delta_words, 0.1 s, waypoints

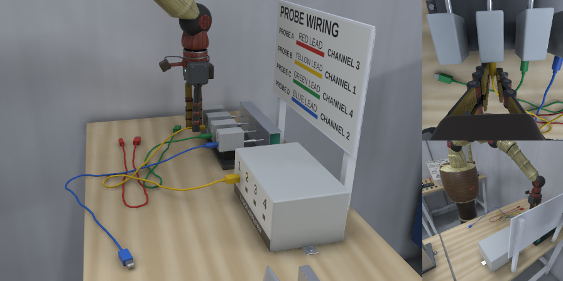R -42 446 1131, -1 100 0, 24 0 -97, 12. Camera 515, 0 40 92, 100 0 0

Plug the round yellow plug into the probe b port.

R right 12 up 2 away 3 tipaway 1 ccw 1 tipright 1 close 12
